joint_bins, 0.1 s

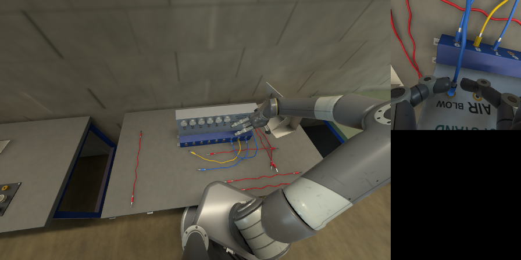R joints 36 45 46 110 -48 35 -110, 627 49 961, 19 19 -96, -65 76 2, 14, tips 0 -20 157, 30 124 157, 0 17 161, -30 124 157. Torso joints 841. Base. Head 24 56. Camera 4 184 1697, 51 22 -83, 40 -92 0

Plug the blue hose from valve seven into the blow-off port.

132 128 132 129 125 131 129 25 128 128 128 128 128 128 128 128 128 128 128 128 129 128 128 128 128 128
